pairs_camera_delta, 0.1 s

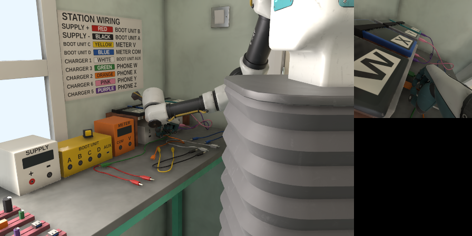R -57 75 1177, -15 87 46, 61 -28 74, 0, tips 16 39 105, 19 55 107, 7 45 63, -10 43 56, -22 42 51. Base. Camera 361, 0 -97 -23

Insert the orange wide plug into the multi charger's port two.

position x=-6 y=-2 z=+3 rotation rx=+0.0 ry=-0.2 rz=+0.4 thumb thumb_x=+3 thumb_y=+15 thumb_z=-9 index index_x=+3 index_y=-15 index_z=-9 middle middle_x=+0 middle_y=+0 middle_z=+1 ring ring_x=+0 ring_y=+0 ring_z=+0 little little_x=+1 little_y=+0 little_z=+0 | base forward=+0 left=+0 turn_left=+0.0
